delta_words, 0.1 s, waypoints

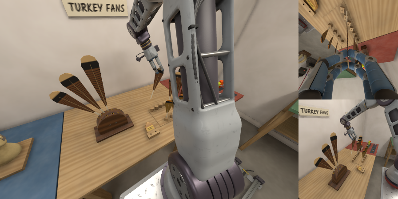R 64 267 596, 49 87 -2, -7 6 100, 0, tips 19 -6 145, 18 5 146, -18 5 146, -18 -6 146. Base. Camera 590, 0 65 76, 100 0 0

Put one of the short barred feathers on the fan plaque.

R left 23 up 2 near 10 tipnear 1 ccw 5 tipleft 6t500527482i500461469m500461469r500539470
